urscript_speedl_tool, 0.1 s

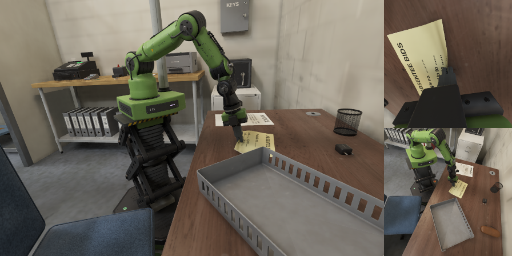R 180 343 746, 23 97 -8, -92 24 32, 2. Camera 357, -2 35 94, 100 6 0

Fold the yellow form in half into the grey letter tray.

speedl(in_tool([0.016, -0.016, -0.053, 0.07, 0.04, 0.08]), a=5)
rq_move(241)
